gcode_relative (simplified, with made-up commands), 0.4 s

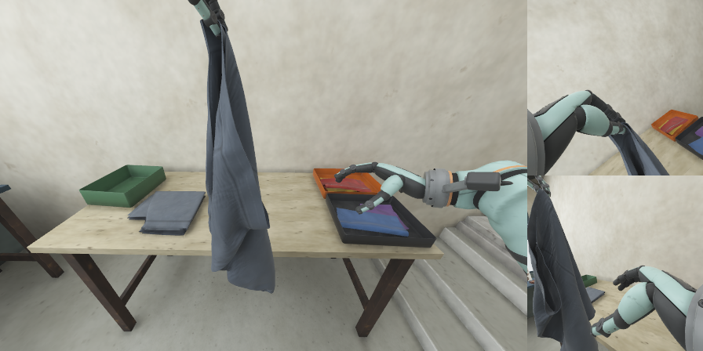R 477 -174 1161, 0 85 -52, 94 18 29, 71, tips 12 -3 105, 18 81 105, 3 81 105. L 509 66 1426, 38 -47 -80, -86 13 -49, 0, tips 12 -34 106, 18 -43 106, 3 -43 106. Base. Head 0 18. Camera 181 -1 1355, 88 0 -47, 0 -100 0

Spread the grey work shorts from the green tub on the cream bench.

T1 G91 G1 X0.0 Y0.0 Z0.0 A0.0 B0.0 C0.0 S70.2
